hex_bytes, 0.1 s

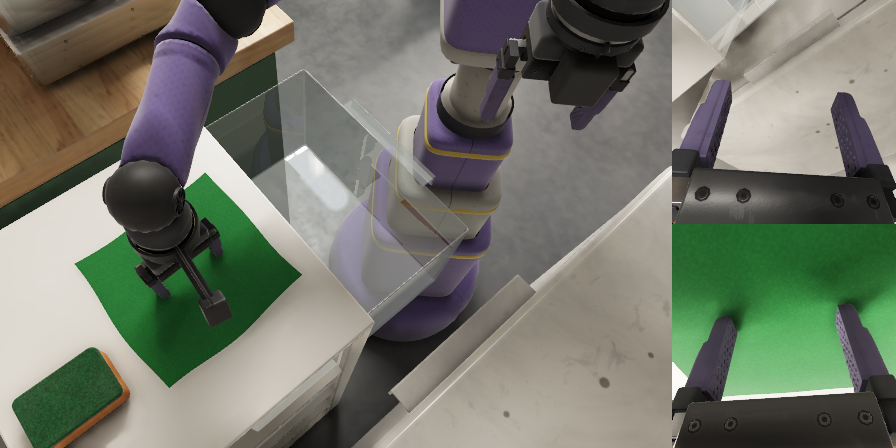R -153 570 214, 0 100 0, -73 0 -69, 68. L 185 329 271, 0 100 0, 100 0 -8, 68. Camera 1464, 4 90 44, 100 -5 0

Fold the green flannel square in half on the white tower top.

7FF80280780881D80025A800800800800800800000
